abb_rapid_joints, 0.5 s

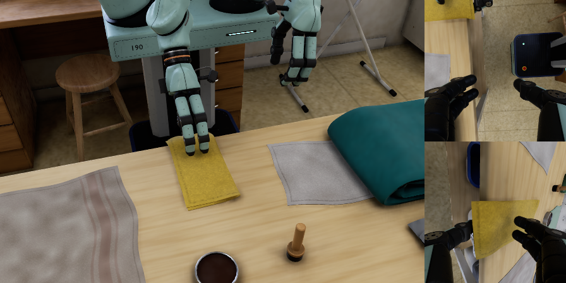R joints -59 59 -52 134 -6 -33 51, 587 -113 5, 64 1 -77, 77 0 64, 72, tips 0 -48 177, 15 47 178, -15 46 178. L joints 34 35 57 119 -65 64 35, 491 134 103, 0 -19 -98, -100 0 0, 71, tips 0 48 177, 15 -46 178, -15 -46 178. Torso joints 497. Camera 1260 -251 630, -72 19 -67, 27 96 0
T_ROB_R: MoveAbsJ [-59.1,58.6,-52.4,134.3,-6.1,-32.7,51.4], vmax, fine, tool0;
T_ROB_R: g_MoveTo 71.8;
T_ROB_R: Set_thumb [0.0,-47.8,176.7];
T_ROB_R: Set_index [15.2,46.7,178.2];
T_ROB_R: Set_middle [-15.2,46.3,177.9];
T_ROB_L: MoveAbsJ [34.3,34.9,57.2,119.5,-65.5,64.1,35.1], vmax, fine, tool0;
T_ROB_L: g_MoveTo 71.5;
T_ROB_L: Set_thumb [0.0,47.9,176.7];
T_ROB_L: Set_index [15.2,-46.2,178.4];
T_ROB_L: Set_middle [-15.2,-45.9,178.4];
Set_torso [497.3];

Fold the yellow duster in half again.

T_ROB_R: MoveAbsJ [-61.9,55.0,-54.1,136.0,-7.4,-29.9,49.9], vmax, fine, tool0;
T_ROB_R: g_MoveTo 44.6;
T_ROB_R: Set_thumb [0.0,-28.7,174.8];
T_ROB_R: Set_index [15.2,31.0,177.3];
T_ROB_R: Set_middle [-15.2,30.5,176.9];
T_ROB_L: g_MoveTo 72.1;
T_ROB_L: Set_thumb [0.0,48.2,176.7];
T_ROB_L: Set_index [15.2,-46.5,178.4];
T_ROB_L: Set_middle [-15.2,-46.3,178.4];
